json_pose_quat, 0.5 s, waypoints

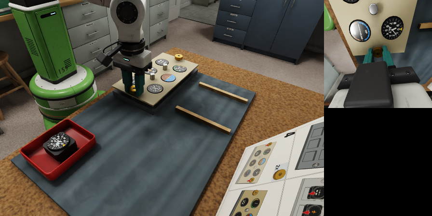R 732 -279 63, 0 0 -100, 100 4 0, 28. Camera 1037 -670 421, -35 66 -66, 87 50 4
{"arm": {"position": [0.732, -0.279, 0.063], "rotation": [0.003, -0.694, -0.720, -0.001], "gripper": 0.028}}

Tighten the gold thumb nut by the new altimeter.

{"arm": {"position": [0.731, -0.279, 0.063], "rotation": [0.003, -0.904, -0.429, 0.001], "gripper": 0.022}}
